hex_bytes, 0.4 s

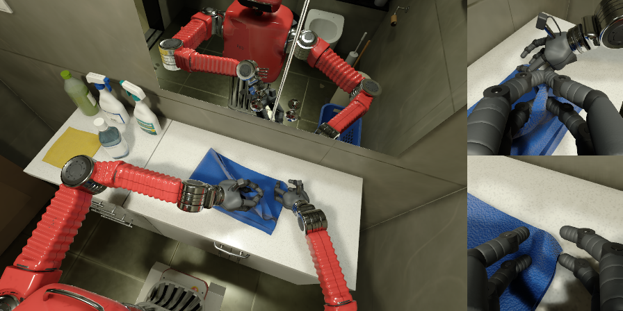R 251 892 363, -13 64 75, 99 1 16, 32, tips 18 -24 147, 18 24 147, -18 24 147, -18 -24 146. L 109 742 270, 80 56 22, 26 0 -96, 0, tips 18 4 147, 18 -6 148, -18 -9 148, -18 7 148. Camera 922, 4 87 49, 100 -5 0

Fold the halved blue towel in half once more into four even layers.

7FD7D6803800800800D4C8008407F48007C57F88007BC7F38008457FD800800800800800800FFF800800800800800800800800800800800800
